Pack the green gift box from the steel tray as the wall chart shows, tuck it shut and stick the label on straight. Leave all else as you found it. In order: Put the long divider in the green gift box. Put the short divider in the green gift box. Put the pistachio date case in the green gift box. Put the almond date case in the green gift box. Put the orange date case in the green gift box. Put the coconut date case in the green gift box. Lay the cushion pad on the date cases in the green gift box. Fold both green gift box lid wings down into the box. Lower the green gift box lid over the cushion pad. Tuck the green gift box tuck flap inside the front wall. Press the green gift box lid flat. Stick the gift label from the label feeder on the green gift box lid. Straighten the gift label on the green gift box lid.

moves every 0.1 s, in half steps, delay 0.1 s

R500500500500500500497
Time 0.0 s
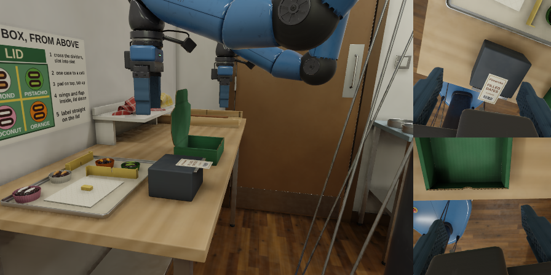C514 R513523482500600500503500600094e572490434 L466517395500600500503500600094e531474351

R498498494 L502500493501504502500
R493496482500502503490 L507500484503508503500
R487496472501506504500 L515500470502514506500
R481494461502506506491 L519500457503520507500
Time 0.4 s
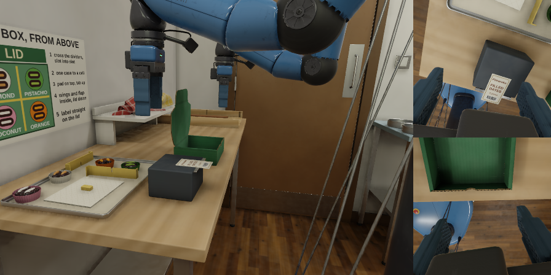C514 R512523479499600500504500600084e573490433 L467517392498600501507499600094e533475349

R478494451502506509500 L523502448505524509500
R475494443500508510491 L524504444506528511500
R472492443500510510500 L525504441506530511500
R472492443502510509492 L525504441504530512500
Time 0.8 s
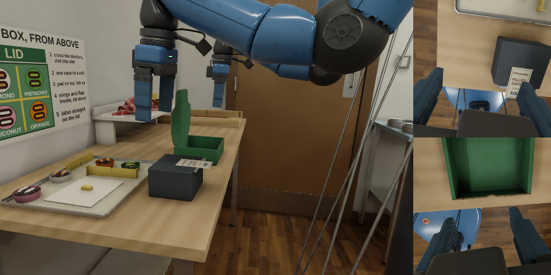C514 R506522468492600502510499599066e576490430 L472517381491599506527496596094e542482341

R473494445502508509500 L526504443504530512500
R473494445500508510491 L526504443503530510500
R473492445499510508500 L526502440505530509500
R473492445499510508492 L526502440506530511500
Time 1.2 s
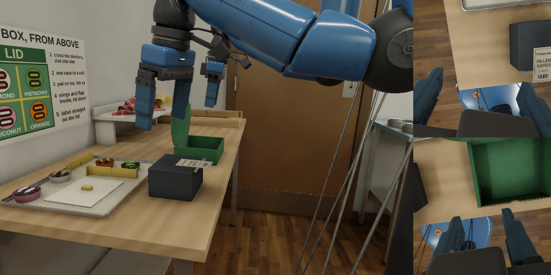C514 R500520455486599504517498598049e579490429 L478518368485598513549496587094e554487331

R470492444500508510500 L526502440504528512500
R472494443500508510493 L526502440504528512500
R473494447500508510500 L526502443506528511500
R475494453499508508496 L523502448505526509500
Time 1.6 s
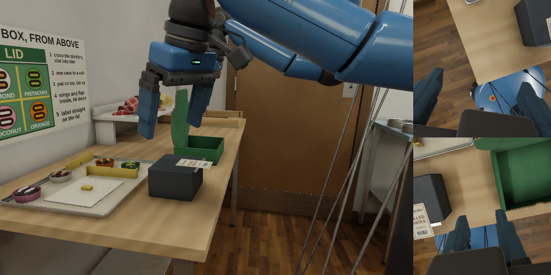C514 R494519443480598506524499597034e580490430 L484518354480596521568498574094e567489324

R479494461501506507500 L519502459503520507500
R485496471501504504500 L513502472502516506500
R492498483500502503500 L507502484501510504500
R498500494 L502500493
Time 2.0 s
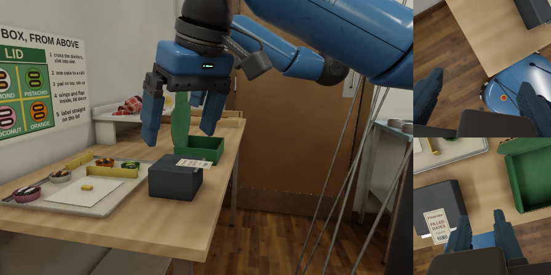C514 R490518435476597508529500596030e579490430 L487519346479594527578500563094e575490322

hold
hold
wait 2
B501500500
B502500501
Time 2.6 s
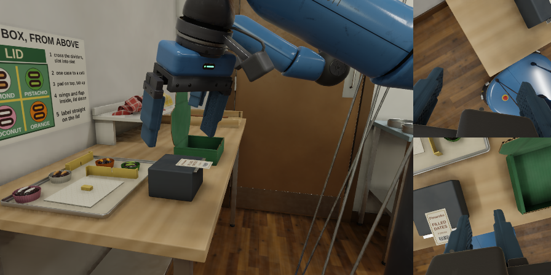C514 R490518435475597507529500596030e579490430 L488519346478594527578500562094e576490322

B503500502
B504500502
B505500502
B505500503
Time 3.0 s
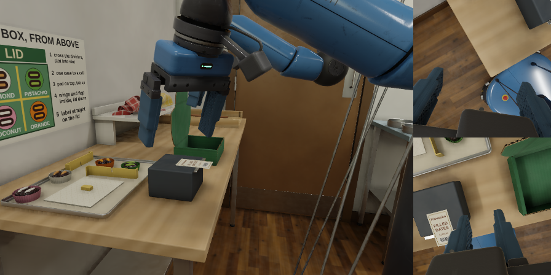C514 R488518434475597507528500596030e578490430 L487519345478594527578500563094e574490322

B506500504
B507500504
B508500504
B509500504
